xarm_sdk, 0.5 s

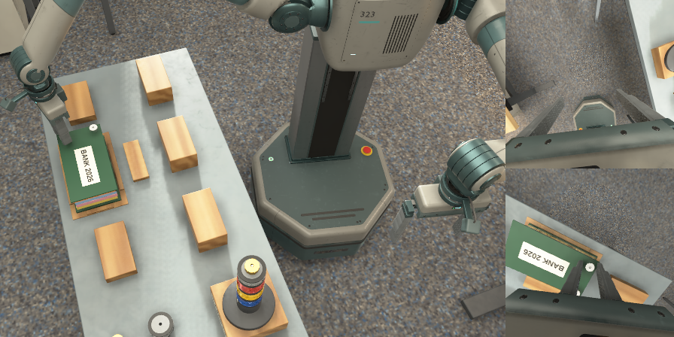R 192 -844 880, 0 0 -100, -85 -53 0, 34. L 639 -27 1026, 0 0 -100, 0 -100 0, 128. Base. Camera 1058 -482 1986, -54 10 -84, 12 99 4
right.set_servo_cartesian([192.3, -844.0, 880.3, -179.9, 0.1, -57.9])
right.set_gripper_position(224)
left.set_servo_cartesian([639.1, -26.7, 1026.2, -179.9, 0.2, 0.0])
left.set_gripper_position(850)
base.move(0.0, 0.0, 0.0)

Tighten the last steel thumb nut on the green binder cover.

right.set_servo_cartesian([192.0, -843.5, 915.9, -180.0, 0.2, -56.2])
right.set_gripper_position(343)
left.set_servo_cartesian([639.0, -26.8, 1026.2, -179.9, 0.1, 0.0])
base.move(-0.2, 0.0, 0.0)
